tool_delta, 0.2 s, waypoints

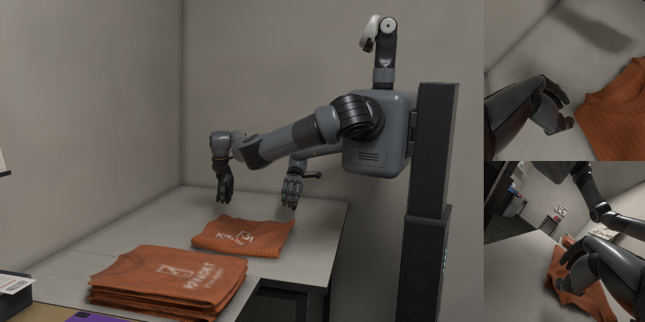R 202 470 1684, -12 87 -48, -23 -49 -84, 27, tips 16 25 123, 25 69 124, 6 68 125, -15 69 121. L -54 466 1729, -11 91 -40, -24 -41 -88, 26, tips 17 -25 123, 25 -68 125, 6 -68 125, -15 -69 121. Base. Camera 550, 0 18 98, 100 -3 0

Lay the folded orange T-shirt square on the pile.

R501502497501500500499t500500500i500500500m500500500r500500500 L500501498501500500501t500500500i500500500m500501500r500501500 B500500500
